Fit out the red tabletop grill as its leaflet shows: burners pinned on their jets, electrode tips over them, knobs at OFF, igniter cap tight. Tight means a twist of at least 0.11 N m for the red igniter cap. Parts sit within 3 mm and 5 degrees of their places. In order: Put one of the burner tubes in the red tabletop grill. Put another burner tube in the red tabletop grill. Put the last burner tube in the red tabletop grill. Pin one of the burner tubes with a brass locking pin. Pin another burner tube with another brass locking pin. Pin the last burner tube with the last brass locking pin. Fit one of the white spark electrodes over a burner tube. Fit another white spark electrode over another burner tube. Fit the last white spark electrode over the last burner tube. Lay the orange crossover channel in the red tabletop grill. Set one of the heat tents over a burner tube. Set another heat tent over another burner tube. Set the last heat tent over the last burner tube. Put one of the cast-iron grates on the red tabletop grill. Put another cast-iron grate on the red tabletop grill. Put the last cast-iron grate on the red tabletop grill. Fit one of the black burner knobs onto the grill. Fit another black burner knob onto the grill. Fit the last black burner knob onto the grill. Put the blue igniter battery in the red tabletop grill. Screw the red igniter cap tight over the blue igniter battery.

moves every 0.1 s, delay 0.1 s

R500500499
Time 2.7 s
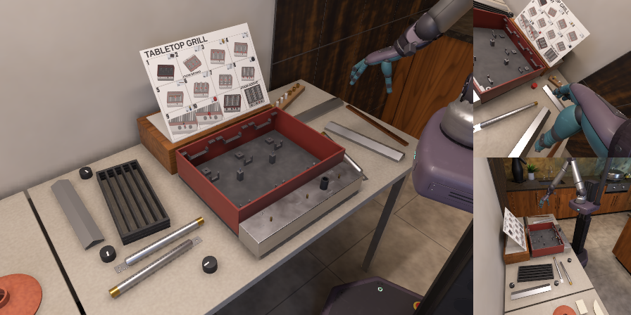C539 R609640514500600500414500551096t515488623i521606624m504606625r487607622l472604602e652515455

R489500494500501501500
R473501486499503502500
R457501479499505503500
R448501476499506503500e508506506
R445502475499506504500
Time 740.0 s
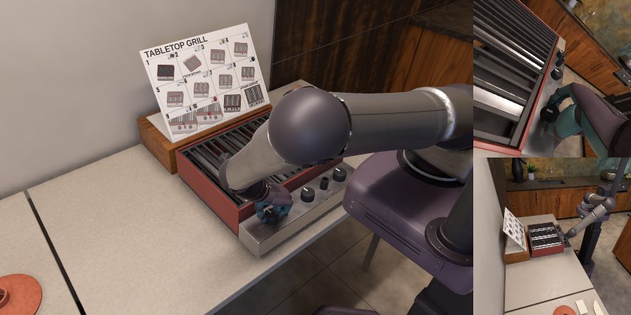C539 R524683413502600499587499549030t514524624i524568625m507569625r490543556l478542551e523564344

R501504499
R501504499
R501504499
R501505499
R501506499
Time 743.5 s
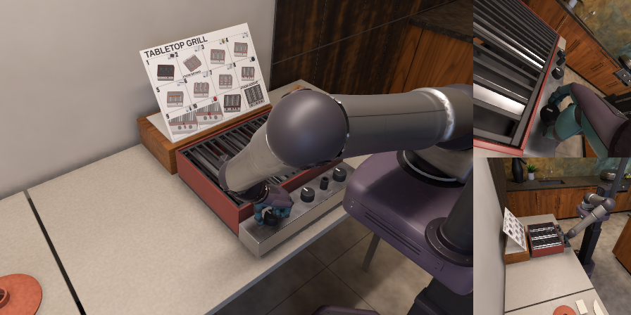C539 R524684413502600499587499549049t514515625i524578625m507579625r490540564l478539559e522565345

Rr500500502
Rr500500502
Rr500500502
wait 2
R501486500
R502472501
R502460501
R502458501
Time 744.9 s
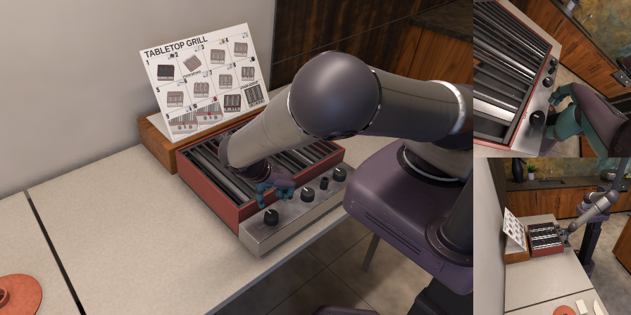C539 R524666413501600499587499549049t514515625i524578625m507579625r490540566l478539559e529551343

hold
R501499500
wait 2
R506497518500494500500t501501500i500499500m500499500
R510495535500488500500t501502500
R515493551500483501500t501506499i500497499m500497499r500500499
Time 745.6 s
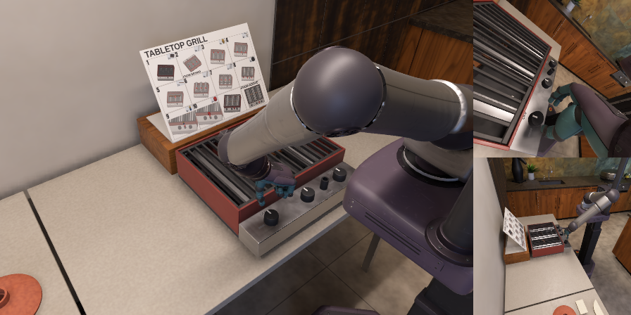C539 R524665415502600499586499552048t515515625i524578626m507578625r490540566l478539559e528550344

R517493556500481501500t500501500i500499500m500499500r499500500
R518494557500481501500t500506499i500497500m500497500r500500499
R518495557501481500500t500499500i500501500m500501500r500500501
R518496557501481500500t500505500i500498500m500498500r501500500
R518496557501481500500t500499500i501500500m499500500r500500501
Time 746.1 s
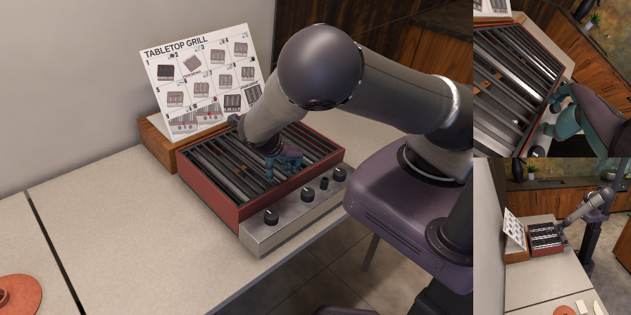C539 R530663435501600499571500570041t515520624i524575625m507576625r490540565l478539559e525548354

R519495557500481501500t500504500i500497500m500497500r500500499
R519494558500481501500t500499500i500498500r499500500
R519493558501481501500t500504500
R519493557501481501500t500499500i500501500m500501500
R519493557501481501500t500504500i500498500m500498500
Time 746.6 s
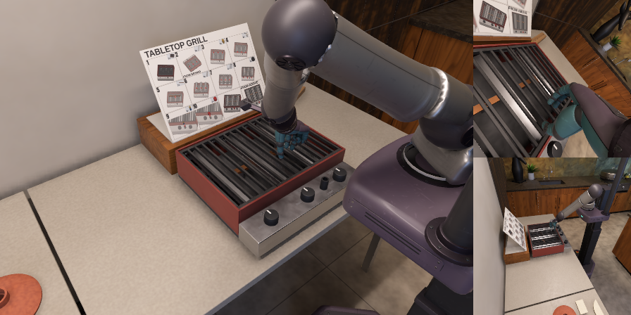C539 R537661459501600499551500586037t515522624i524573625m507574625r490540566l478539559e521543375

R518493557501481501500t500499500i500499500m500499500
R514495557501482501500
R510498555501484500500
R506500555500485500500
R505501555500486500500
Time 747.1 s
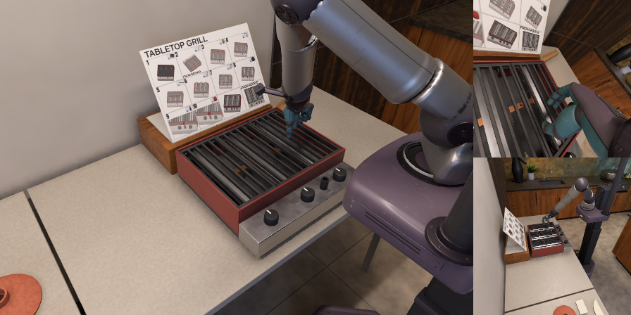C539 R543659484501600500525500597036t515522624i524572625m506573625r490540566l478539559e528537406

R504501557500487501500
R504500558500487501500
R504500557501487501500
R504500556501486501500
R504500555501486501500
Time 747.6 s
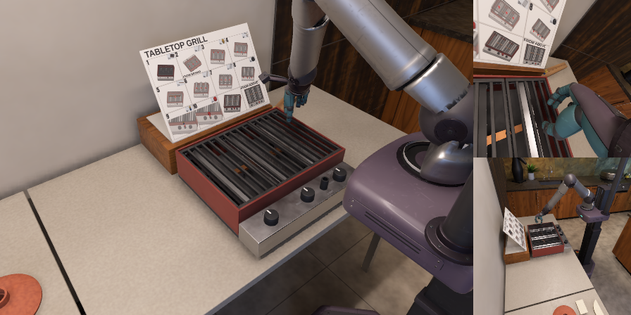C539 R544660504501600499508501600036t515522624i524572625m506573625r490540566l478539559e538536426

R504500556500486501500
R504500556500487500500
R505500556500487500500
R504500556501487501500
R505501555501486501500
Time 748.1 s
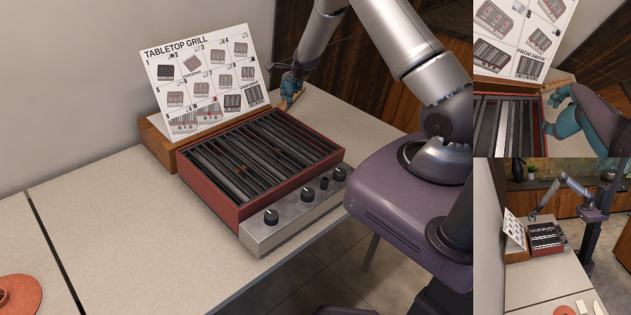C539 R545661529501600499487501599036t515522624i524572625m506573625r490540566l478539559e563540451

R505501555501486501500
R505502555501487501500
R500511551501491501500
R493522546
R486533541
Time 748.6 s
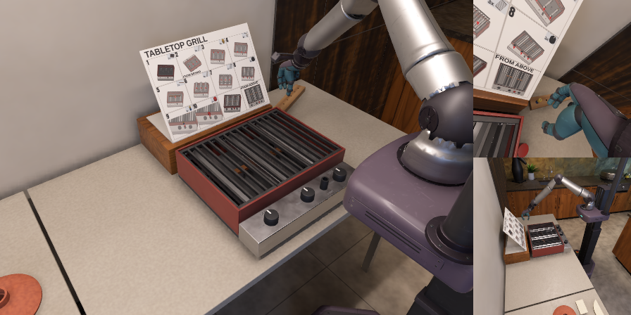C539 R546663551501600500470500596036t515522624i524572625m506573625r490540566l478539559e585555466

R482537538
R485533533
R488526526
R493517516
R495510509
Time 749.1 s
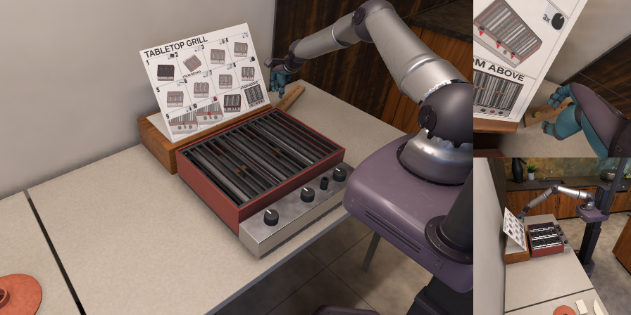C539 R541675565500600500470501595036t515522624i524572625m506573625r490540566l478539559e583576471

hold
hold
R500500499
hold
hold
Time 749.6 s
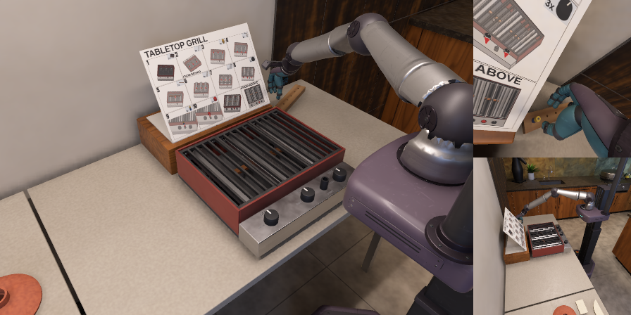C539 R540678568500600500470500595036t515522624i524572625m506573625r490540566l478539559e582582471

hold
hold
R500499497
R499498497
hold
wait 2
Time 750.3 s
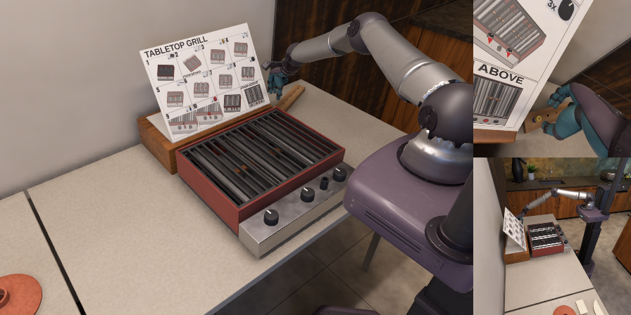C539 R540678567500600500470500595036t515522624i524572625m506573625r490540566l478539559e582581471

R501508498
R502516498t500505499i500498500m500498500
R503524497t500502500
R503526497t500507499i500497500m500497500r500500499
R502526498t500498500i500501500m500501500r501500500
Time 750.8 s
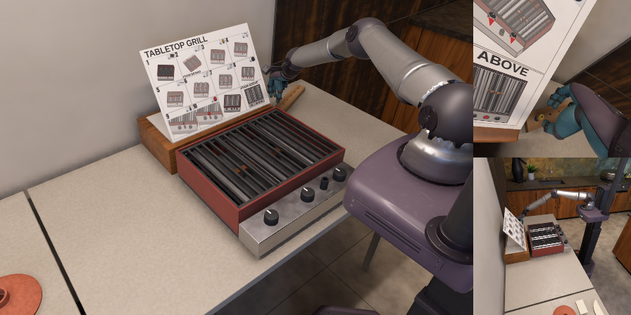C539 R540683567500600500470500595032t515524624i524571625m506571625r490540566l478539559e582585471

R501526499500500500500t500498500i500500501m500500501
R500523499i500501500r500500501
R500518499i500499500m500499500
R500511499
R500506499
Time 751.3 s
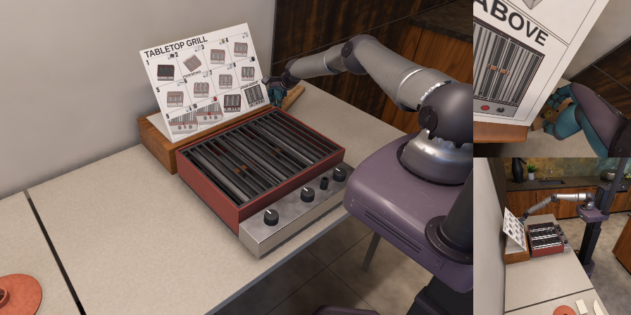C539 R541693567500600500470500595032t515523624i524570625m506570625r490540566l478539559e581596470

R500503499
hold
hold
hold
R500499498t500503500i500497500m500497500
R500499497i500498500m500498500r500500499
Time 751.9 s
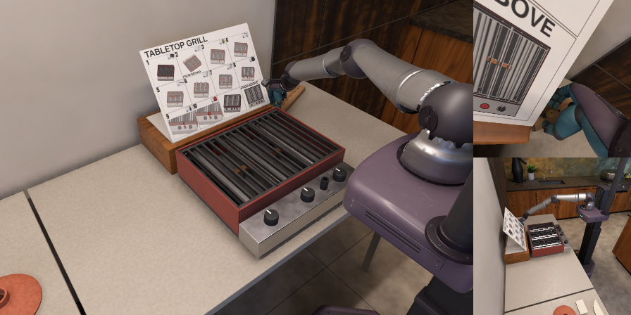C539 R541694567500600500470500595031t515524624i524570625m506570625r490540566l478539559e580598470

Ri500496500m500496500r501500500
Rt500503500i500495500m500495500r501500500
Rt500503500i500495500r500500501
R500499499i500495500m500495500r499500500
Rt500503500i500495500m500495500
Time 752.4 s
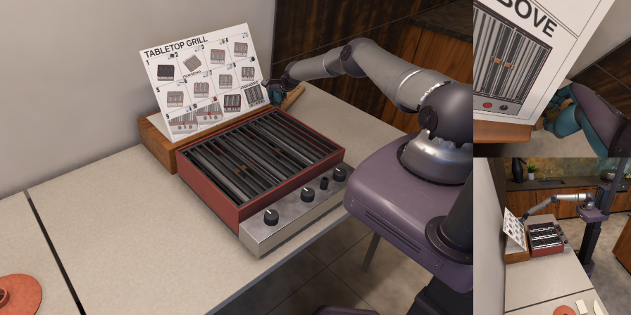C539 R540694567500600500470500595021t515528624i524563625m506564625r490540566l478539559e580597470

Rt499503500i500495500m500495500
Rt499503500i500495500m500495500
Rt500503500i500494500m500495500
Rt500503501i500494500m500495500
Rt500504501i500494500m500499500
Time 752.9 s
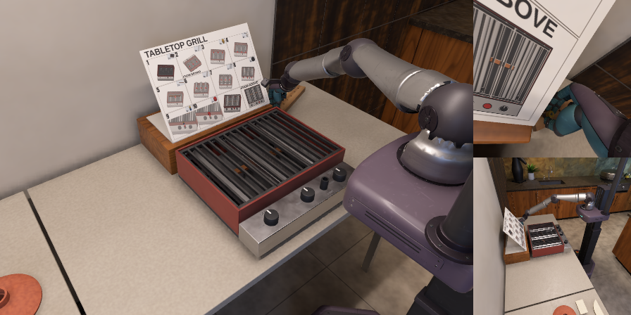C539 R540694567500600500470500595010t515531624i524556626m506557626r490540566l478539559e580597470

Rt500502499i499499499m500498499
Rt501507497i499498498m499496498r500500498l501501499
Rt501509496i499497498m499494497r500500497l501501497
hold
Rt500509498i499496499m500494498r500500497
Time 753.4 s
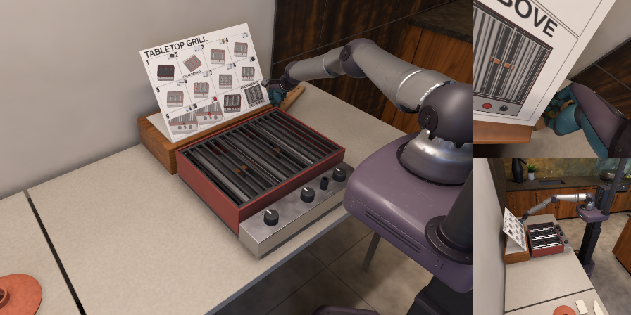C539 R540694567500600500470500595006t515534624i524553625m506556625r490540564l479540557e580597470

Rr500500497l501500498
Rl500500498
Rm500494497r500500497l500500498
Rr500501497l500500498
hold
Rr500501497l500501498
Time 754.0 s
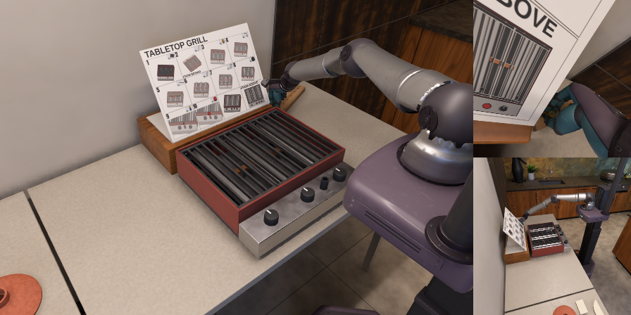C539 R540694567500600500470500595006t515534624i523553625m506556626r490540560l478540554e580597470

hold
hold
R500495498r500501499l500501499
R500491497
R500487498
R501486498t499509497r500501499
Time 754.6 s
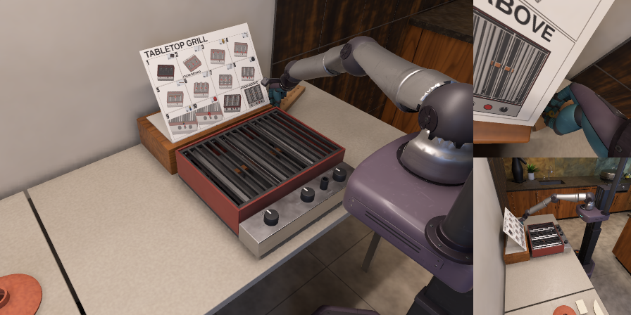C539 R540693566500600500470500595006t515534624i523553625m506556626r490542557l478542551e580596470

R500486499
R500484499
R500479499
R501473499
R501468499e507474501
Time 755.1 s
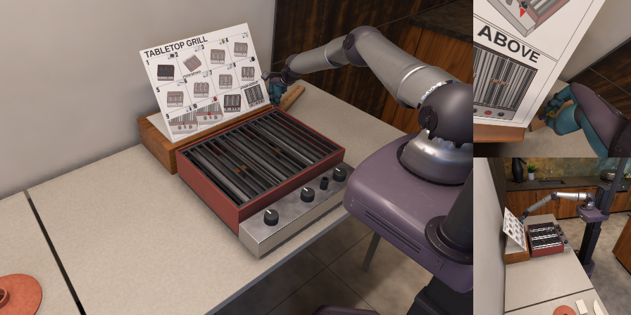C539 R540685567500600500470500595006t515534624i523553625m506556626r490542556l478542551e581588471

R501467498
R500471498
R500477499
R500485499
R501490499i500498499r500501500
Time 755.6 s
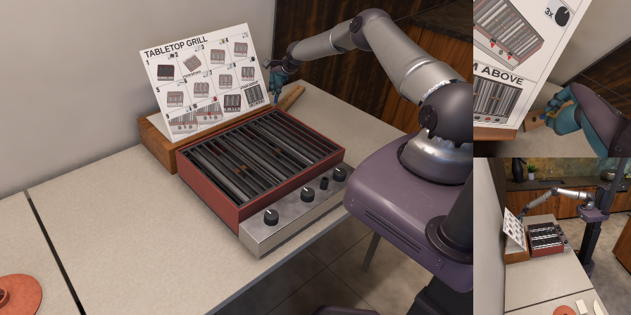C539 R540675567500600500470500595006t515534624i523553625m506556626r490542556l478542551e583579471

R501495498
hold
R500498499
hold
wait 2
R506486488500501500500
